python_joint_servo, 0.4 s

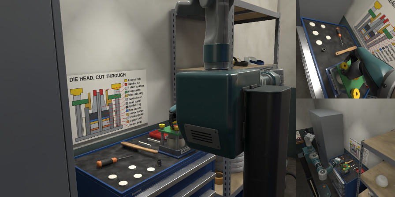R joints 85 95 -92 126 92 -47 -9, 411 -283 160, 2 1 -100, 79 62 2, 11, tips 14 30 124, 16 66 125, 7 45 63, -10 43 56, -22 42 51. Torso joints 846. Base. Camera -296 634 496, 69 -70 -16, -72 -70 -4
arm.servo_j([1.482, 1.652, -1.598, 2.197, 1.603, -0.815, -0.159])
arm.gripper.move(0.011)
arm.move_thumb(0.014, 0.030, 0.124)
arm.move_index(0.016, 0.066, 0.125)
arm.move_middle(0.007, 0.045, 0.063)
arm.move_ring(-0.010, 0.043, 0.056)
arm.move_little(-0.022, 0.042, 0.051)
torso.move(0.846)
base.move(0.000, 0.000, 0.000)

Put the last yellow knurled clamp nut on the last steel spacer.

arm.servo_j([1.437, 1.624, -1.576, 2.398, 0.946, -1.025, 0.947])
arm.gripper.move(0.000)
arm.move_thumb(0.018, 0.050, 0.117)
arm.move_index(0.019, 0.044, 0.117)
base.move(0.000, 0.000, -0.001)
